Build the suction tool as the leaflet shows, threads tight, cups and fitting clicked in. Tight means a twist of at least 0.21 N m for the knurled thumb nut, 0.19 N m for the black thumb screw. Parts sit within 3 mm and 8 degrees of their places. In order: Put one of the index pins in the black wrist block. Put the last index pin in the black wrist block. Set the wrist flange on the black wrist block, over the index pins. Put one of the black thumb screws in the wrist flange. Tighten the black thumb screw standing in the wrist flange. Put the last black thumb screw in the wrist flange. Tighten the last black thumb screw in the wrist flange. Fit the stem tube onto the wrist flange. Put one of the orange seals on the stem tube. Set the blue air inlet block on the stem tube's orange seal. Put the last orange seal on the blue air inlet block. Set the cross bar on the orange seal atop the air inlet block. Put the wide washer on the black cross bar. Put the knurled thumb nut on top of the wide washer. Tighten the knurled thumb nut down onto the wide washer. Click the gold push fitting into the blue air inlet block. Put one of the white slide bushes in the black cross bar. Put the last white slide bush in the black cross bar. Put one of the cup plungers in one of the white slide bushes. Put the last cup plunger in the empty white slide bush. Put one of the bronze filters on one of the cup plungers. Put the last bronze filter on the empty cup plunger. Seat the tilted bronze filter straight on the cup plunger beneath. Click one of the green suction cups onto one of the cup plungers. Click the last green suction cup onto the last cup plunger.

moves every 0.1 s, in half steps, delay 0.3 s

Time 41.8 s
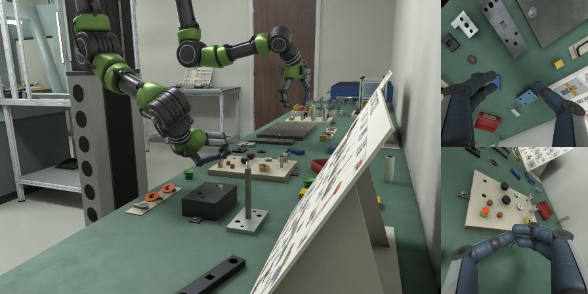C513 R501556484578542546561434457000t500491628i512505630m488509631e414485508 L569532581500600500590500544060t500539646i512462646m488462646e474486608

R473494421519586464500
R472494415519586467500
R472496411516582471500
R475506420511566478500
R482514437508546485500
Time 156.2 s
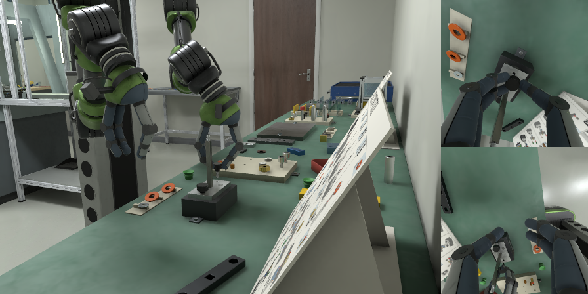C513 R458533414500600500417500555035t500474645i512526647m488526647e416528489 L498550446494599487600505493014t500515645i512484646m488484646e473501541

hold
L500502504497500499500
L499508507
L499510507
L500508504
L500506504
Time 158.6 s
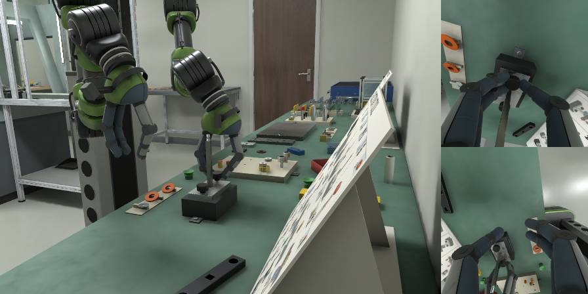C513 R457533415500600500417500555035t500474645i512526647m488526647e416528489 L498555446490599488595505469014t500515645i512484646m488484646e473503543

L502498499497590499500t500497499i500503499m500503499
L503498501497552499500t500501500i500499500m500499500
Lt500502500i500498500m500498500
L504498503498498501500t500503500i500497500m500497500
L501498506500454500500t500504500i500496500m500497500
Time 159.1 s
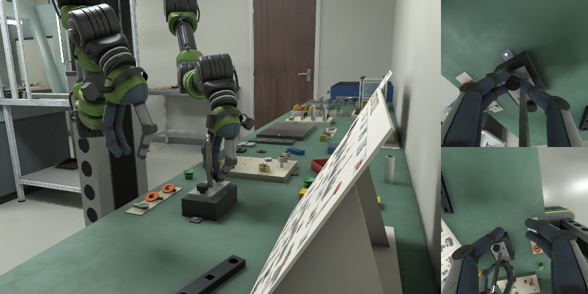C513 R457533415500600500417500555035t500474645i512526647m488526647e416528489 L498555445485599498547506412016t500516645i512483646m488483646e478506546

L499498507502406499500t500505500i500496500m500497499
L497498506503368496500m500497499
L496496505503350496500t500503501i500499500m500499500
L497496504504342495500
L499494503504348495500t500497500i500504500m500503500
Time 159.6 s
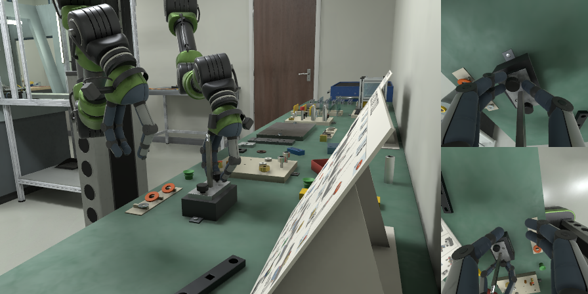C513 R458533415500600500417500555035t500474645i512526647m488526647e416528489 L498556445485599496559506420025t500520645i512479647m488479647e478506546

L502494504503388494500t500495500i500505500m500505500
L501494506t500495500i500505500
Lt500496500i500504500m500504500
L498496505502500499500t500499500i500502500m500501500
L499498503500544500500t500495498i500506498m500503499
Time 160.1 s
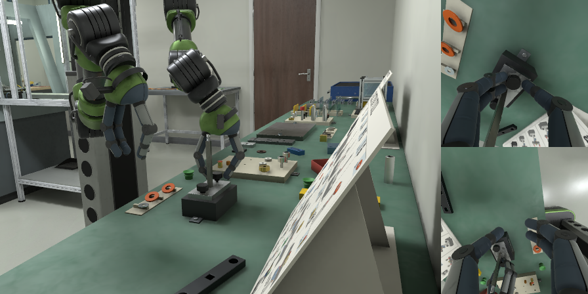C513 R458533414500600500417500555035t500474645i512526647m488526647e416528489 L498556445494599488600507505024t500521645i512480647m488479646e473497537

L499500503501592502500t500491496i500509497m500506498
L501500502500632500500t500494497i500506497m500504498
L501498502500650500500t500493497i500506498m500504498
L500498500499658498500t500491496i500507497m500505498
L500498500496652497500t500492497i500505498
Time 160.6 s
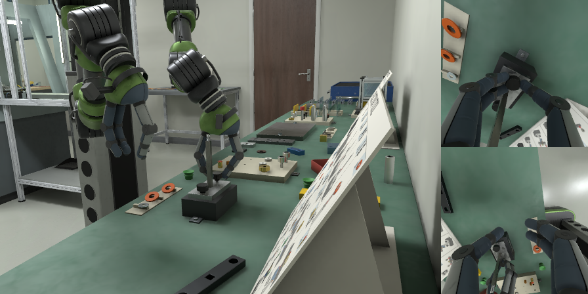C513 R458533415500600500417500555035t500474645i512526647m488526647e416528489 L498555446493599490599506488016t500517645i512483646m488483646e473498538

L500498500495612498500t500497499i500501500m500501500
L501496502495556498500t500501500i500498500m500499500
L502498504497480499500t500502500i500497500m500497500
L501498506498414501500t500504500i500496500m500496500
L500498504498370501500i500497500
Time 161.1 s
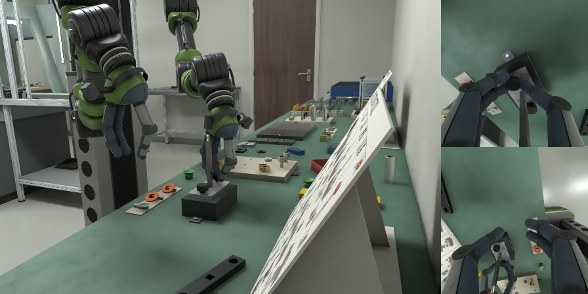C513 R458533414500600500417500555035t500474645i512526647m488526647e416528489 L497556445489599500549506413017t500517644i512483646m488483646e477505545

L499496503498350501500m500499500
L501496502499342498500i500499500
L500496504501348497500t500498501i500503501m500502501
L501496506500388496500m500503501
Lt500497501i500504500m500503501
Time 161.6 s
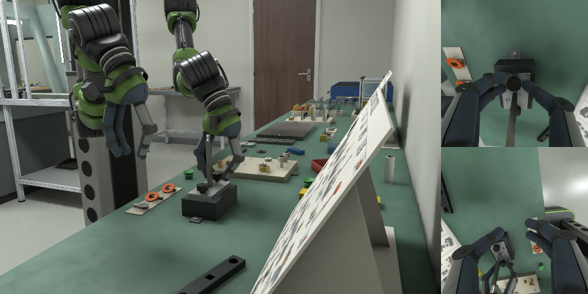C513 R458533415500600500417500555035t500474645i512526647m488526647e416528489 L497556446489599493590507458024t500521644i512479646m488480646e475504544

Lt500500501i500501500m500501500
L500496504502500499500t500496499i500504499m500503499
L499498503500546500500t500491496i500508497m500507497
L500498500500594500500t500485493i500513495m500511495
L502498499500632500500m500510496
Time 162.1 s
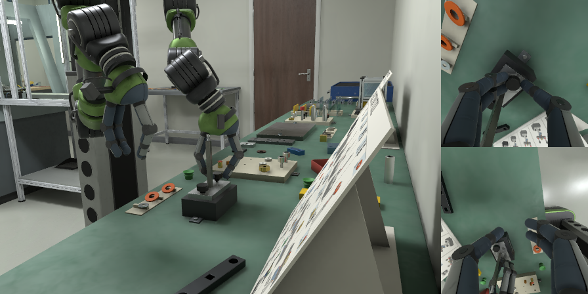C513 R458533415500600500417500555035t500474645i512526647m488526647e416528489 L498556446497599488599505516020t500519646i512481647m488482647e472495536

L500498500499650498500t500487495i500512496m500510497
L500496500497656499500
L500496500496652497500t500490497i500509498m500507498
L502496499496612497500t500496499i500502499m500502499
L503496501495556498500t500500499i500499500m500499500
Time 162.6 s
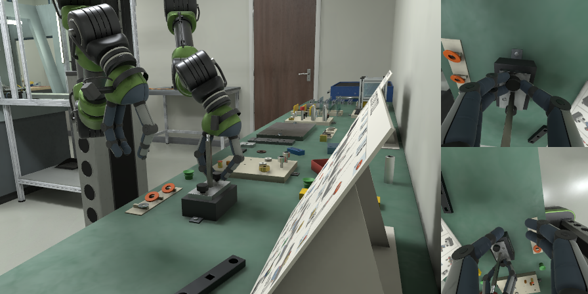C513 R458533415500600500417500555035t500474645i512526647m488526647e416528489 L498556445489599495586507449015t500516644i512484646m488485645e474502542

L502496504497478499500t500502500i500497500m500498500
L502498508498414501500t500503500i500497500m500497500
L500498509499370503500
L499498507498350501500
L499496503499342498500
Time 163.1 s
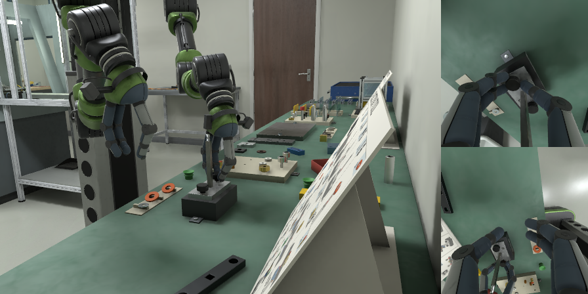C513 R457533415500600500417500555035t500474645i512526647m488526647e416528489 L498556445489599499553505416019t500518644i512482646m488482646e477506546

L499496503500348496500t500498501i500504500m500503501
L502494504500388496500t500502501i500505500
Lm500504500
Lt500496499i500503499
L502498504500500500500t500489496i500508497m500507497
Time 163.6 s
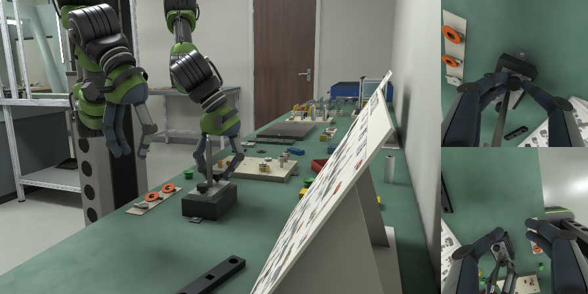C513 R458533415500600500417500555035t500474645i512526647m488526647e416528489 L497556446493599489600506498021t500519645i512481647m488481646e473499539

L501498502500546500500t500483493i500512495m500511495
L502498499500594500500t500487495
L500496500500632500500i500513495m500511496
L500496500499650498500t500488496i500512496
L500496500499656498500
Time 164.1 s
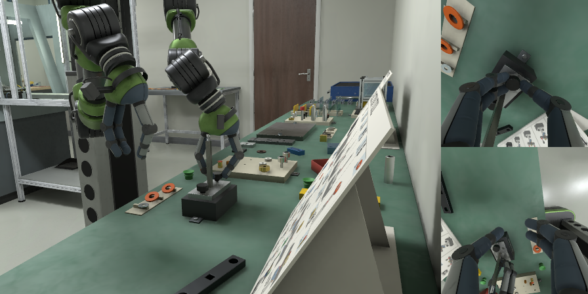C513 R458533415500600500417500555035t500474645i512526647m488526647e416528489 L498556446495599489600506504015t500516644i512483646m488484646e472495536

L500496500496652497500t500490496i500509497m500507497
L500496500496612497500t500496499i500503499m500502499
L501496502496556500500t500501500i500499500m500499500
L502496504498478501500t500502500i500498500m500498500
L501498506498414501500t500503500i500497500m500497500
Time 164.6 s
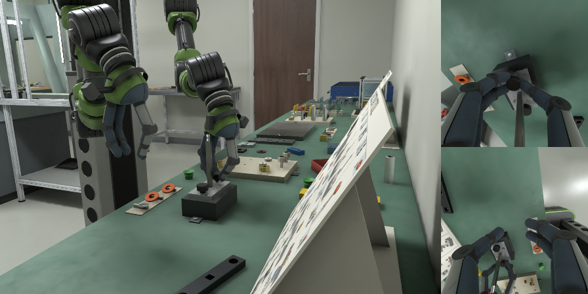C513 R458533414500600500417500555035t500474645i512526647m488526647e416528489 L497556445489599500558506419015t500516644i512484646m488485646e476505545

L499498507498370501500
L498498505497350499500
L498498505499342498500t500501500
L500496504499348498500
L501496506500388496500
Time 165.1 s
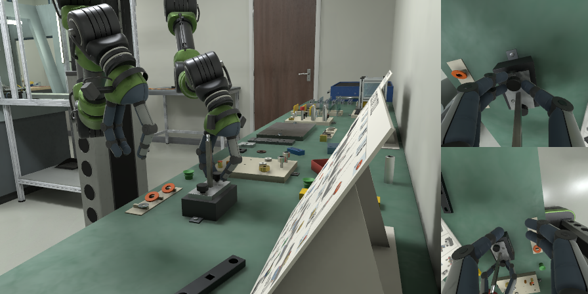C513 R458533415500600500417500555035t500474645i512526647m488526647e416528489 L498556446489599495580506440022t500520644i512480646m488481646e476505545

L503496505500434496500i500499500m500499500
Lt500501500i500498500m500498500
Lt500502501
Lt500502501m500498500
Lt500502501
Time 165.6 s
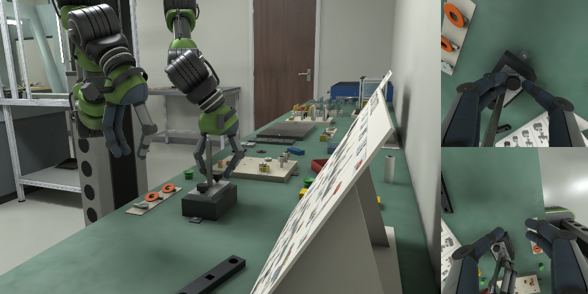C513 R458533414500600500417500555035t500474645i512526647m488526647e416528489 L498556446497599488599505515023t500521644i512479647m488480646e472495536

Lt500497500i500504500m500503500
Lt500496500i500505500
L496498502500502500500t500495500i500505500
Lt500496500i500504500m500504500
L498496501500510500500t500498499i500502499m500501500
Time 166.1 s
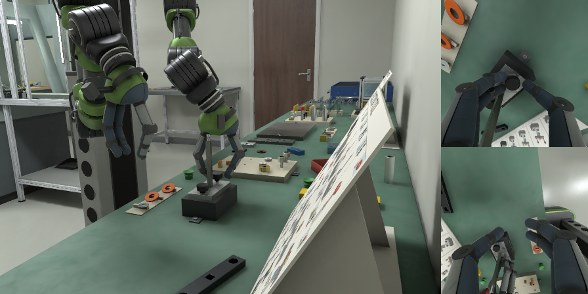C513 R458533415500600500417500555035t500474645i512526647m488526647e416528489 L498556446497599488598505517024t500521645i512480647m488479646e472494536

L501498502501548502500t500492496i500507497m500506498
L503498501501594502500t500488495i500510496m500508497
L503496501500632500500t500488495
L501494502499650498500t500487495i500511496m500508497
L500494500496656497500
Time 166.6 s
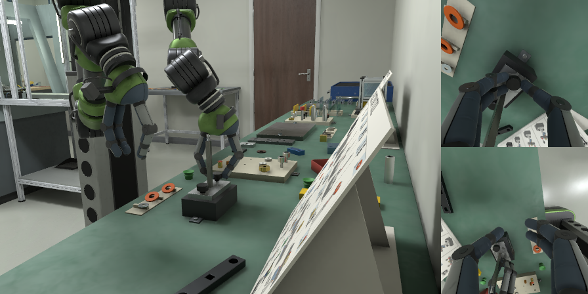C513 R458533415500600500417500555035t500474645i512526647m488526647e416528489 L498556446495599489600506504016t500517644i512483646m488484645e472495536

L502494499496652497500t500490496i500509497m500506498
L502494499495612498500t500496499i500502500m500502500
L503494501496556500500t500501500i500499500m500499500
L502496504497478499500t500502500i500497500m500498500
L503496505498414501500t500504500i500497500m500497500
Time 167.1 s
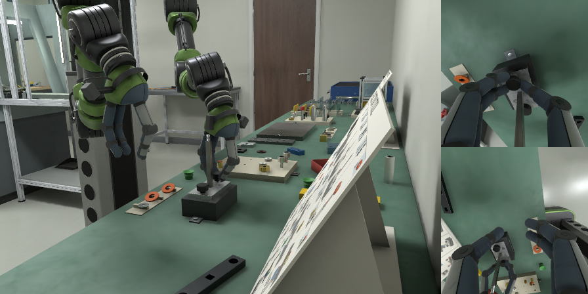C513 R458533414500600500417500555035t500474645i512526647m488526647e416528489 L497556445488599500558506419015t500517644i512484646m488485645e476505545

L501498506500370500500
L498498505498350501500
L497498504499342498500t500501500i500498500m500498500
L499496503498348496500t500498501i500504500m500503501
L502496504500388496500i500505500
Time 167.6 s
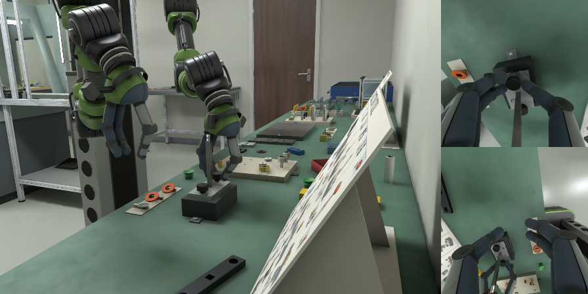C513 R458533415500600500417500555035t500474645i512526647m488526647e416528489 L498555445489599495579506440023t500520644i512480646m488481646e476505545

Lt500497501
Lt500499499i500502499m500502499
L500496504502500499500t500493497i500506497m500506497
L499496503500544500500t500493497i500507497
L499498503500592500500t500493497i500508497m500506498
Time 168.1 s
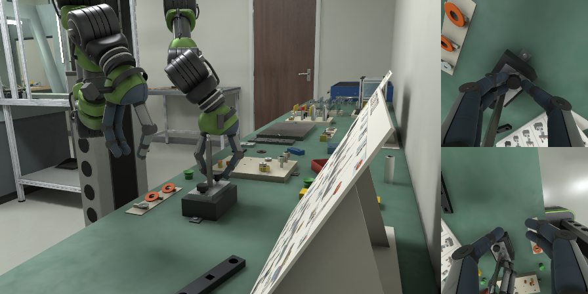C513 R458533414500600500417500555035t500474645i512526647m488526647e416528489 L498556445496599488599505514019t500519645i512482647m488483647e472495536

L500498500500632500500t500489496i500510497m500507498
L500498500500650500500t500486495i500513496m500509497
L500496500499658498500t500485494i500513495m500510496
L502496499496652497500t500488495i500510496m500508497
L503498501495612498500t500496499i500503499m500502499
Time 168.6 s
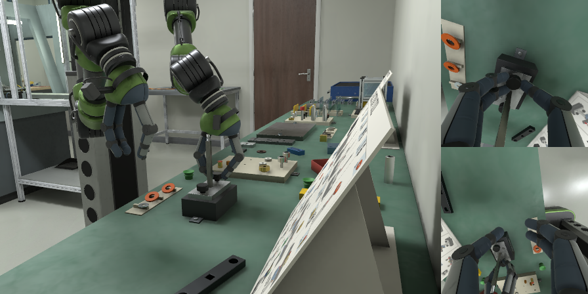C513 R458533415500600500417500555035t500474645i512526647m488526647e416528489 L497556445491599492595506468015t500517644i512483646m488486645e473500540

L503498501496556500500t500501500i500499500m500499500
L504498503497478499500t500503500i500498500m500498500
L503498505498414501500t500504500i500498500m500497500
L503498505500370500500
L500498504498350501500t500501500
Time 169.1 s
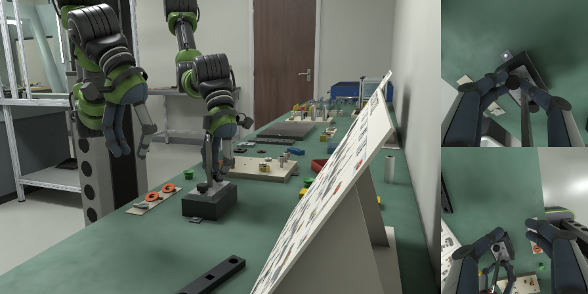C513 R457533415500600500417500555035t500474645i512526647m488526647e416528489 L497556445489599500546505411017t500517644i512481646m488484646e478505545

L500496504499342498500i500499500
L500494504498348496500t500499502i500504500m500502501
L502492504500388496500m500503501
L502494504t500498501i500505500
Lt500497499i500503499m500502499
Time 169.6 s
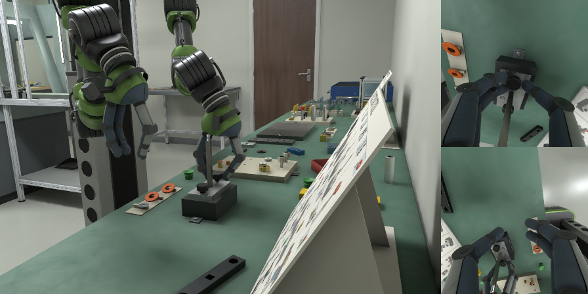C513 R458533415500600500417500555035t500474645i512526647m488526647e416528489 L497556445491599491597507478022t500520644i512480646m488482646e474502541

L500498504502500499500t500487494i500510496m500509496
L500498504500546500500t500481490i500516493m500514493
L501498502500594500500t500484493i500515494m500512495
L501496502500632500500t500490497i500512496m500508498
L499496503499650498500t500489497i500513496m500508498
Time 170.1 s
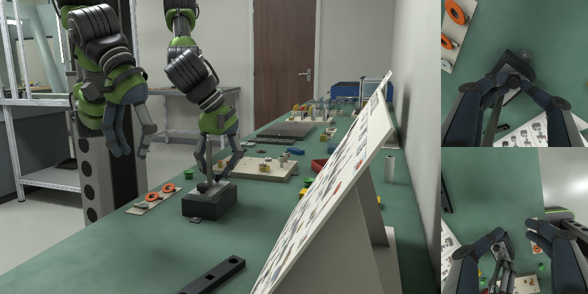C513 R458533415500600500417500555035t500474645i512526647m488526647e416528489 L498555445496599489599505514015t500516644i512482646m488486645e472494535

L501496502499656498500t500486495i500515495m500510497
L501498502496650497500t500488495i500511496m500508497
L503498501495610498500t500496498i500503499m500502499
L504498503496556500500t500501500i500499500m500499500
L503498505497480499500t500502500i500498500m500498500
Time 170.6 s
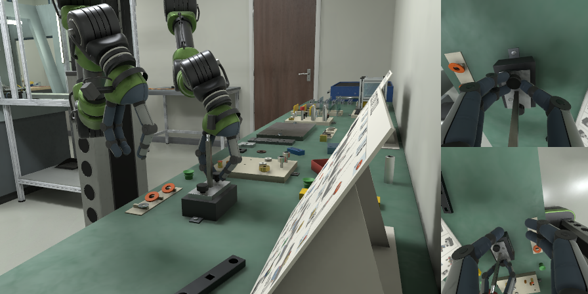C513 R458533415500600500417500555035t500474645i512526647m488526647e416528489 L497556445488599498573507432014t500516644i512483646m488487646e475504543

L502498508500416500500t500504500i500497500m500497500
L499500507500372500500m500497500
L498498505498350501500
L497498504499342498500
L499496503498346496500t500502502i500505500m500502501
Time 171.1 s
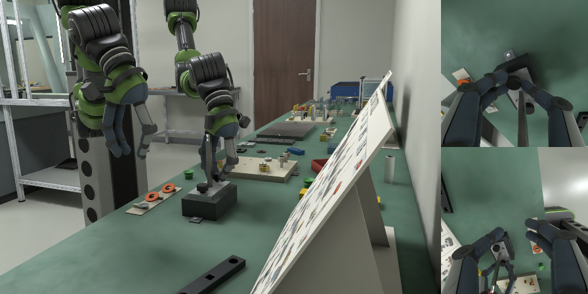C513 R458533415500600500417500555035t500474645i512526647m488526647e416528489 L497556445488599498566506425021t500520644i512480647m488483646e477505545

L500496504500388496500t500503502
L503496505500436496500t500502501i500502500m500499500
Lt500491497i500506498m500506498
L502498504502500499500t500480493i500513495m500514495
L501496502500546500500t500473487i500520491m500521491
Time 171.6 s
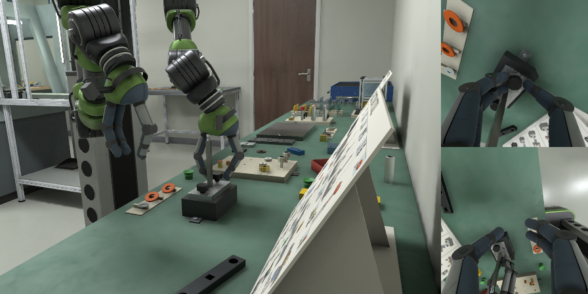C513 R458533414500600500417500555035t500474645i512526647m488526647e416528489 L497556445495599488599506510023t500523646i512482647m488483647e472496537

L500496500500594500500t500479490i500519492m500518492
L500496500500632500500t500485494i500515494m500513495
L500496500499650498500t500490497i500512496m500510497
L500496500499656498500t500488496
L502496499497652499500t500490497i500510497m500508497
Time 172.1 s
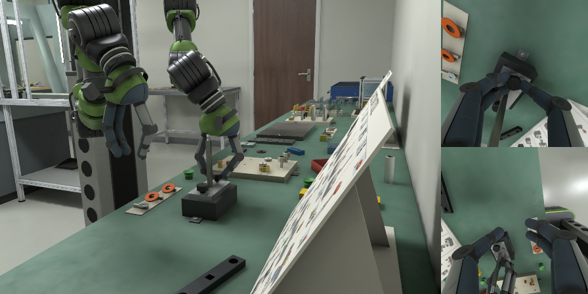C513 R458533415500600500417500555035t500474645i512526647m488526647e416528489 L497556445493599491599506488014t500516643i512484646m488487645e473497538

L502496499496610500500t500496499i500503499m500503499
L503496501496556500500t500500499i500499500m500499500
L504496503496478500500t500502500i500498500m500498500
L503498505498414501500t500503499i500498499m500497499
L501498506500370500500t500503500i500498499
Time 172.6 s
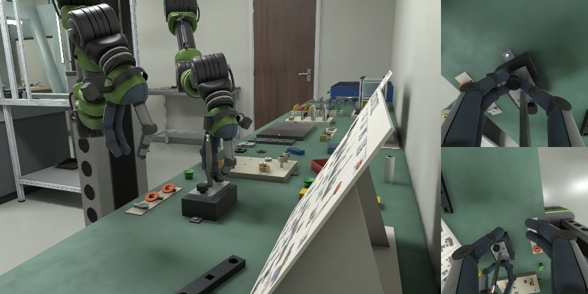C513 R457533415500600500417500555035t500474645i512526647m488526647e416528489 L497556445488599501548506413016t500517644i512483647m488485646e477505545

L500498504499350498500
L500498504499342498500t500501500
L501496502498348496500t500501501i500498501m500497501
L502496504500386496500t500502501m500496501
hold
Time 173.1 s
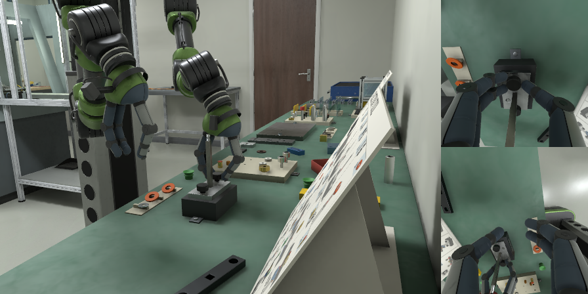C513 R458533415500600500417500555035t500474645i512526647m488526647e416528489 L497556445489599493590507458022t500520644i512480646m488482645e475504543

Lt500502501i500499500
hold
hold
Lm500499500
Lt500496500i500504500m500504500
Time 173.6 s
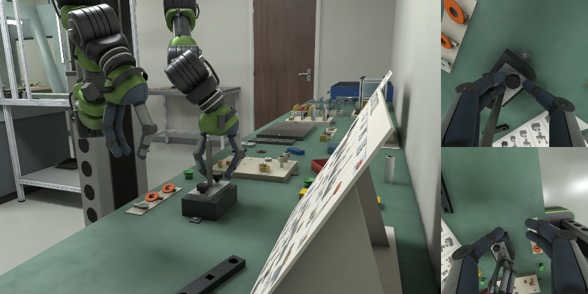C513 R458533414500600500417500555035t500474645i512526647m488526647e416528489 L498556445497599488599505516027t500522645i512478647m488479646e472493535

L498498505t500495500i500505500
Li500505500m500504500
L497498506t500499500i500501500m500499500
L498498505500510500500t500494498i500505498m500504499
L498498505500548500500t500488495i500510496m500509497
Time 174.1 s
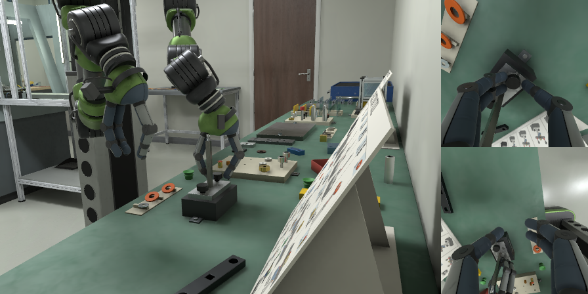C513 R458533415500600500417500555035t500474645i512526647m488526647e416528489 L498556445497599489598505517021t500520645i512480647m488481646e472493535

L499500503500594500500
L499498503500632500500t500489496i500509497m500508498
L501498502498650501500t500487495i500510497m500508497
L501498502497658499500t500485494i500512496m500509497
L500498500497652499500t500488495i500509497m500507497
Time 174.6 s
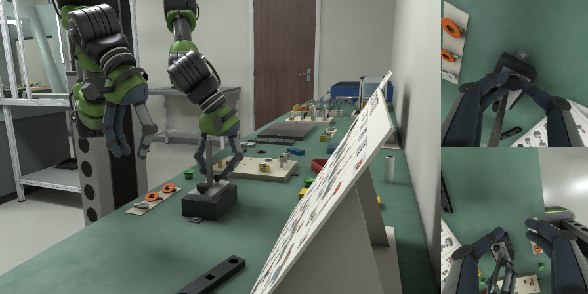C513 R458533414500600500417500555035t500474645i512526647m488526647e416528489 L498556445493599491599506488015t500517644i512483646m488485645e472497538

L500498500496612497500t500496498i500503499m500502499
L501498502495556498500t500501500i500499500m500499500
L500498504497480499500t500502500i500497500m500498500
L501498506498416501500t500503500i500497500m500497500
L501498506498372501500t500503500i500497500m500497500
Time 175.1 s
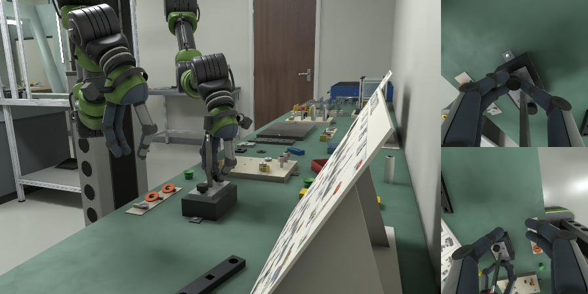C513 R458533414500600500417500555035t500474645i512526647m488526647e416528489 L497556445489599501549506413016t500517644i512483646m488485646e477505545

L500498504497350499500
L500496504499342498500
L499496503500348496500t500498501i500503501m500502501
L502494504500388496500m500503501
Lt500497501i500504501
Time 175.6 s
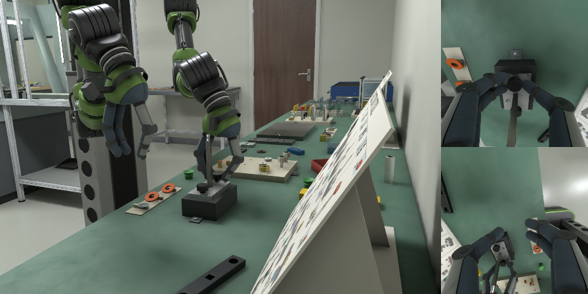C513 R458533415500600500417500555035t500474645i512526647m488526647e416528489 L497556446489599493590507458024t500521644i512480646m488481646e474504544

Lt500497499i500502499m500502499
L500496504500500500500t500489496i500509497m500508497
L499496503500546500500t500484493i500514495m500513495
L500498500500594500500t500484493i500514495m500514495
L500498500500632500500t500485494
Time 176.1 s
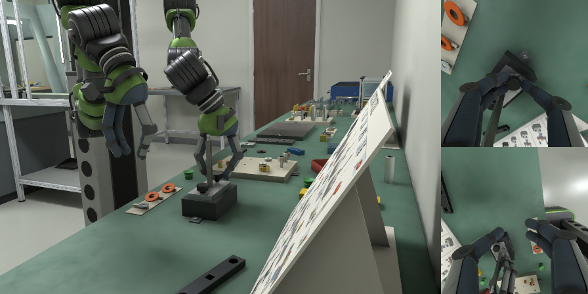C513 R458533414500600500417500555035t500474645i512526647m488526647e416528489 L498556446497599488599505516018t500518645i512482647m488483646e472495536

L500496500500650500500m500511496
L500498500499656498500t500486494
L500498500496650497500t500490496i500509497m500508497
L500498500495610498500t500496499i500503499m500503499
L500498500496556500500t500501500i500499500m500499500
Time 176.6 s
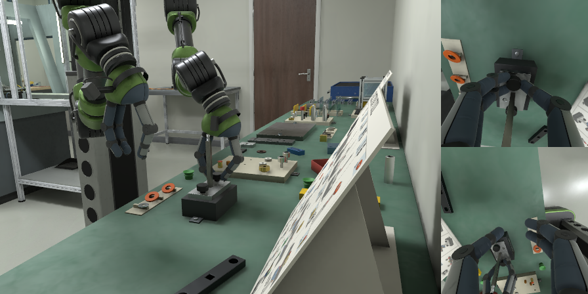C513 R458533415500600500417500555035t500474645i512526647m488526647e416528489 L497556445489599495586507449014t500517644i512484646m488486646e474502542

L499498503498480501500t500502500i500498500m500498500
L500498504498414501500t500503500i500497500m500497500
L501498506500370500500t500503500i500497500m500497500
L500498504499350498500
L500496504499342498500t500502500
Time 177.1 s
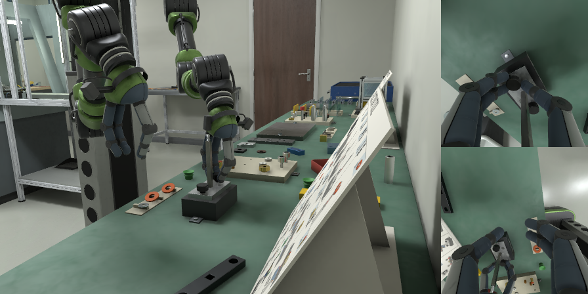C513 R457533415500600500417500555035t500474645i512526647m488526647e416528489 L497556445488599500549506413018t500519644i512482647m488484646e477505545

L500494504498348496500t500498501i500504500m500503501
L501494506500388496500t500497501i500505500
L501494506500436496500m500503500
Lt500499499i500501499m500502499
L500496504501500497500t500493497i500506498m500506498
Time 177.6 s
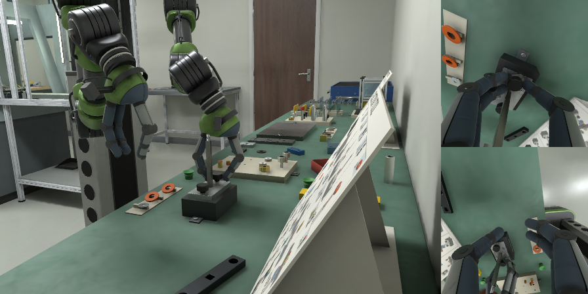C513 R458533415500600500417500555035t500474645i512526647m488526647e416528489 L497556446493599489600507498022t500521645i512481647m488482647e473499539

L499496503500546500500t500488495i500509496m500510496
L500496500500594500500t500487495i500511496m500511496
L500496500500632500500t500487495i500511496m500511496
L502496499500650500500t500485495i500512496m500511496
L502496499497656499500t500485494m500511496
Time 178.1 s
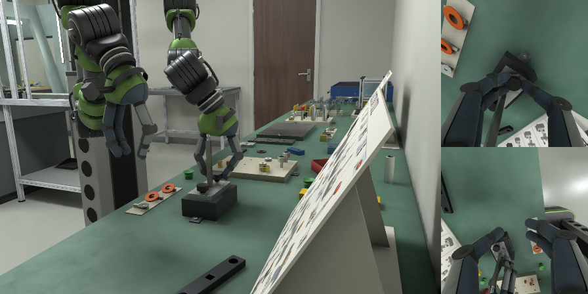C513 R458533415500600500417500555035t500474645i512526647m488526647e416528489 L497556446495599489600505504016t500518644i512485646m488486646e472495536

L502496499497652499500t500488496i500509497m500509497
L502496499495612498500t500496499i500503499m500503499
L502496499495556498500t500501500i500499500m500499500
L501496502496478500500t500503500i500498500m500498500
L500498504498414501500t500504500i500498499m500497499
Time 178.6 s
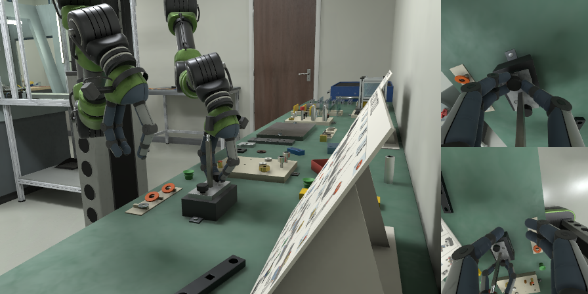C513 R458533415500600500417500555035t500474645i512526647m488526647e416528489 L497556445488599500558507419015t500518644i512485646m488486646e476505545

L498498505500370500500i500498499m500498499
L498498505500350500500t500502500
L500496504499342498500i500497500m500496500
L500496504498348496500t500498501i500502501m500502501
L500496504500388496500
